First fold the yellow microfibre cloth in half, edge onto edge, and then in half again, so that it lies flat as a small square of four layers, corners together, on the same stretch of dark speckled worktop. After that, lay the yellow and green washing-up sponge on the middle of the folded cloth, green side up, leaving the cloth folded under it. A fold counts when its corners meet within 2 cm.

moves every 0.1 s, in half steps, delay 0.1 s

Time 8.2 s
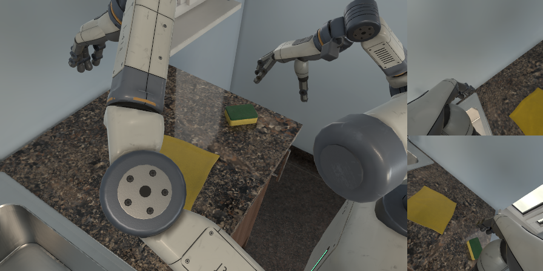C546 R555610405499600500415499553096t515488623i521606624m504606625r487607622l472604602e629604402 L471584370500600500585500447096t515512623i521394624m504394625r487393622l472396602e492569296

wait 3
Re493508503
hold
Re490510505 Le500500500
hold
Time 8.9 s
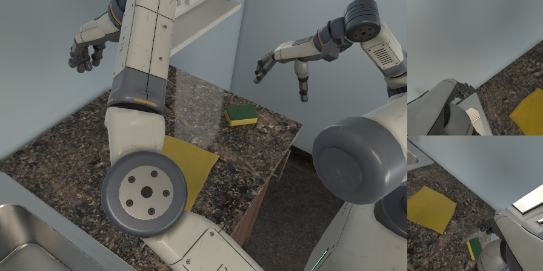C546 R555610405499600500415499553096t515488623i521606624m504606625r487607622l472604602e628605402 L470584370500600500585500447096t515512623i521394624m504394625r487393622l472396602e492570297

R498500499e490510505
Re487512506
hold
Re487512506
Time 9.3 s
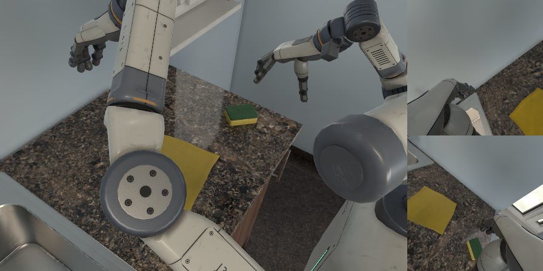C546 R555610405499600500415499553096t515488623i521606624m504606625r487607622l472604602e626607403 L471584370500600500585500447096t515512623i521394624m504394625r487393622l472396602e492569297

R500500500e483518508
Re483518508
Re481516507
Re476518508
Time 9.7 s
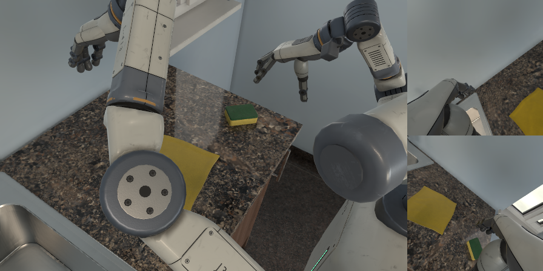C546 R555610405499600500415499553096t515488623i521606624m504606625r487607622l472604602e622610405 L470584370500600500585500447096t515512623i521394624m504394625r487393622l472396602e492569297

R492504502500498500500t500510501i500490501m500489500r500489500l500492504e473520509 L499508502t500490501i500510501m500511500r500511500l500508504
R476514504500494500500t500512501i500488501m500488500r500488500l500491505e477516506 L497522505500502500500t500489501i500512501m500512500r500512500l500509505
R456528509500492500500t500513501i500487501m500488500r500489500 L493542507500504500500t500487501i500513501m500512500r500512500
R434544514500486500500t500512500i500489500m500488500r500489500l501493503 L489566510500504500500t500488500i500511500m500512500r500512500l501507503
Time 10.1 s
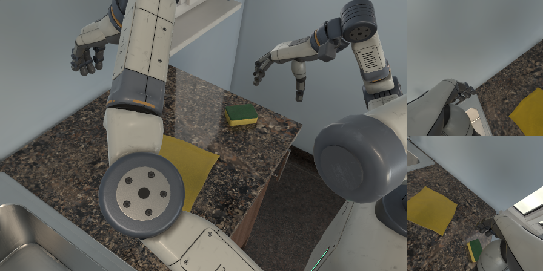C546 R553611405499600500414500552092t515493624i521599626m504601625r488601622l472600604e617614406 L470585370500600500585500447092t515507624i521401626m504400625r488399622l472400604e491570296

R417554518500482500500t500512500i500489500m500488500r500488500l501491503 L485582512500506500500t500488500i500511500m500512500r500512500l501509503
R409558519502482501500t500512500i500490500m500488500r500488500l501490502e459518512 L486588515500508500500t500488500i500510500m500512500r500512500l501510502
R407558518502482501500t500503500i500499500m500499500r500494500l500492501e429544511 L486590515500506500500t500497500i500501500m500501500r500505500l500508501
R404558519501482503500t501516498i500493499m500496499r500495500l500493500 L487590516500506500500t501484498i500507499m500504499r500505500l500507500
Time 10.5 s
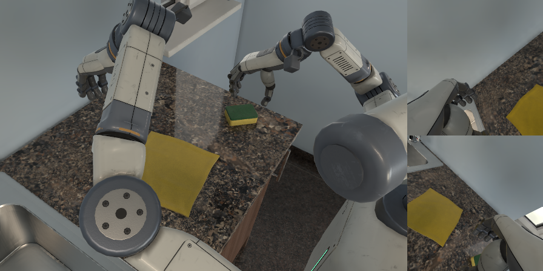C546 R536623409500600499409500541058t515510624i521583626m504583625r488584622l473587609e612614408 L467602373500600500582500443059t515490624i521417626m504417625r488416622l473413609e486580295

R406558520501482503500t500503500i500496500m500496500r500496500 L486588515500508500500t500497500i500504500m500504500
R406562520502480501500t500502500r500497500 L487590516500508500500t500498500r500503500e490542493
R406562520502480501500t500506500i500495500m500498500 L486592515500506500500t500493499i500505500m500503500
R408560521501482503500t500498500i500499500m500499500 L487590513500506500500t500501500i500501500m500501500
